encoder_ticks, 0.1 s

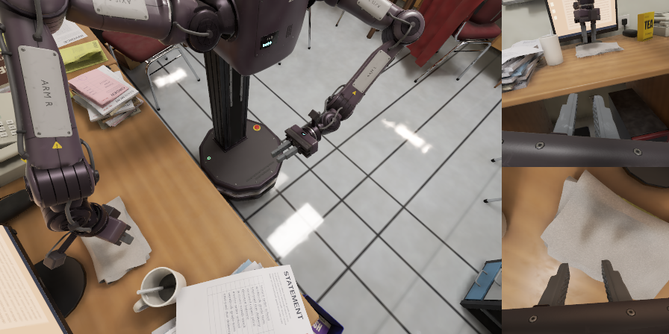R joints 9 119 -52 91 -43 29 -33, 284 -649 72, 6 2 -100, -85 -52 -6, 40. L joints 77 26 -126 103 24 17 -129, 359 -159 80, -9 -99 -14, -96 12 -25, 19. Torso joints 629. Camera 577 -499 712, -33 34 -88, 64 77 6
2145,3401,1459,3087,1555,2374,1671,40,2926,2347,613,3216,2316,2247,582,19,629

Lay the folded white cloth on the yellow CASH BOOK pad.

1974,3363,1652,2997,1486,2388,1554,40,2926,2348,612,3217,2317,2247,581,19,629
